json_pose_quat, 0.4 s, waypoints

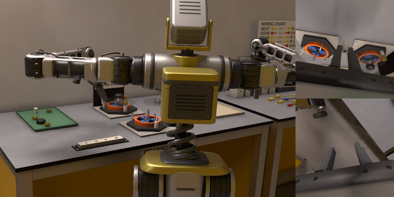R 319 -330 1021, 0 0 -100, 100 0 0, 50. L 375 310 969, 18 -36 -91, 90 44 0, 17. Base. Camera -1325 172 1409, 97 -3 -25, -2 -100 4
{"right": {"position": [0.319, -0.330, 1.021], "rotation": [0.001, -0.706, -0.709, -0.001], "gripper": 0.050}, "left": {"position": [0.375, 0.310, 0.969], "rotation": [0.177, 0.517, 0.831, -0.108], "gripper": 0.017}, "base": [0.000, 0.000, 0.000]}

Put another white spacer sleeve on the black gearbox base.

{"left": {"position": [0.340, 0.186, 0.956], "rotation": [0.148, 0.681, 0.702, -0.144], "gripper": 0.000}}
